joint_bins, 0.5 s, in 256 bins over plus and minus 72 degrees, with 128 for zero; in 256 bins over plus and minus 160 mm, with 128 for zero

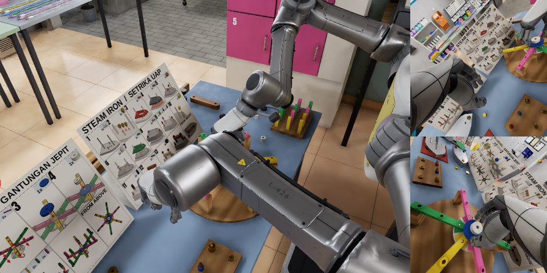R joints 107 23 -98 115 55 -48 82, 500 207 120, 1 -2 -100, 63 78 -1, 45, tips 14 20 134, 26 81 135, 7 81 135, -11 44 71. L joints 108 120 -101 119 110 -55 -6, 483 533 244, 0 0 -100, -92 40 0, 32, tips 15 -27 134, 25 -75 135, 7 -75 135, -11 -44 71. Torso joints 624. Base. Camera 205 849 804, 38 -65 -66, -87 -48 -2

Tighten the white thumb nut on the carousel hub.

133 129 128 113 204 163 6 110 128 128 128 128 128 128 128 128 128 128 128 128 128 128 128 128 128 129 128 79 128 128 128 128 128 128 128 128 128 128 128 128 130 128 128 128
